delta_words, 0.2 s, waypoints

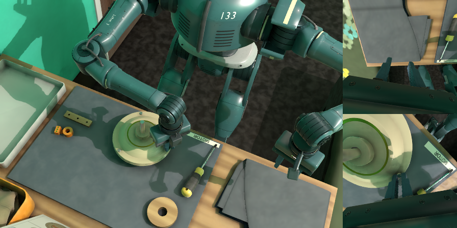R 33 1030 560, 0 100 2, 89 -1 46, 10. L 346 913 432, 0 100 0, -77 0 64, 40. Base. Camera 1104, 3 83 55, 100 -4 0

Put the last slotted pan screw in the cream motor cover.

R left 2 near 1 cw 23 close 10 L left 1 tipaway 0 B500501500
